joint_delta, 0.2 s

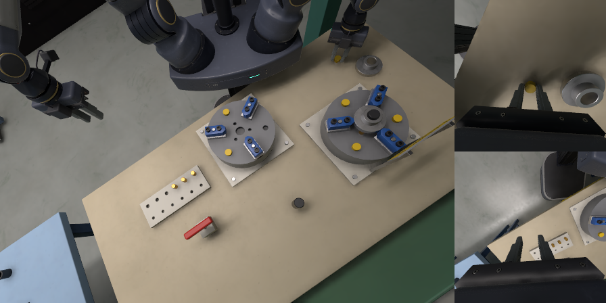R joints 12 -3 -18 111 -20 63 -22, 300 -418 293, 0 1 -100, 1 100 1, 32. L joints 96 32 10 140 -5 -8 -114, 101 388 23, 12 -7 -99, 50 87 0, 24. Torso joints 589. Base. Camera 638 22 763, -31 -14 -94, 13 97 -19

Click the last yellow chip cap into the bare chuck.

L498498500500501502501476 B500500500
